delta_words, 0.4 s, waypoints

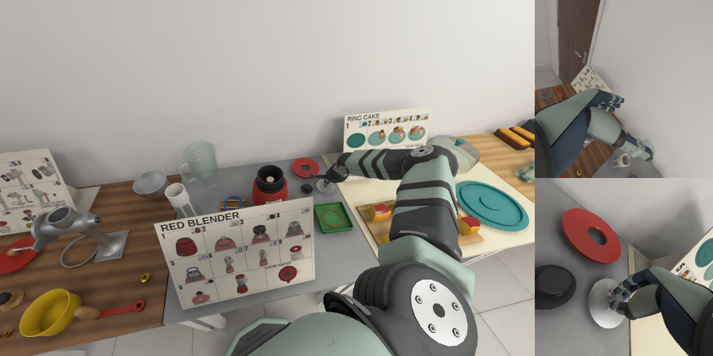R 268 676 562, 0 100 0, 32 -1 95, 9, tips 13 28 104, 20 50 106, 5 50 105, -8 34 51. L -440 16 181, 41 33 85, 90 -32 -31, 81, tips 13 10 103, 18 -89 104, 3 -89 105, -11 -90 102. Base. Head -28 49. Camera 709, 0 75 66, 100 0 0

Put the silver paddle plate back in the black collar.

R up 26 away 1 tipaway 0 close 9t501511497i499493498m501495498r500501497 L right 0 tipaway 0 B500500500 E500500
